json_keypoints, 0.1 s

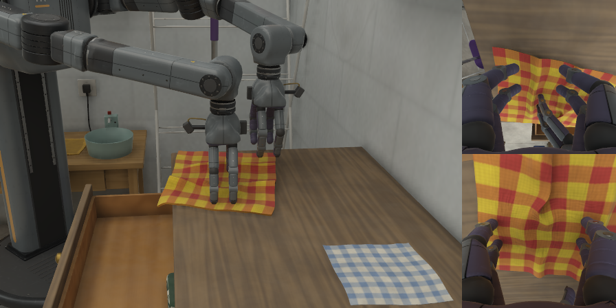R 786 -16 800, 0 0 -100, -65 76 0, 151, tips 22 -85 177, 22 87 176, -22 86 176, -22 -87 176. L 807 136 857, 0 -1 -100, 71 -71 0, 72, tips 22 45 176, 22 -46 176, -22 -46 176, -22 45 176. Camera 1467 -866 1314, -57 73 -38, 79 62 1
{"right": {"points": [785.8, -16.6, 919.8, 842.1, -81.5, 799.9, 730.6, 48.6, 799.7], "thumb": [22.2, -85.4, 176.6], "index": [22.1, 87.0, 176.2], "middle": [-22.1, 86.5, 176.2], "ring": [-22.1, -86.7, 176.0]}, "left": {"points": [807.2, 136.4, 976.9, 839.7, 103.2, 857.1, 774.8, 168.2, 856.7], "thumb": [21.8, 45.3, 176.1], "index": [22.1, -45.7, 175.6], "middle": [-22.1, -45.5, 176.0], "ring": [-22.1, 45.4, 176.0]}}

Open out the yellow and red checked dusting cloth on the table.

{"right": {"points": [786.0, -15.6, 916.5, 842.7, -78.7, 796.7, 730.2, 48.0, 796.4], "thumb": [22.0, -84.4, 177.1], "index": [22.1, 85.0, 176.5], "middle": [-22.1, 84.5, 176.7], "ring": [-22.1, -84.8, 176.7]}, "left": {"points": [807.6, 136.3, 976.3, 839.9, 103.1, 856.5, 775.2, 168.0, 856.1], "thumb": [21.8, 45.5, 176.1], "index": [22.1, -45.8, 175.7], "ring": [-22.1, 45.5, 176.1]}}
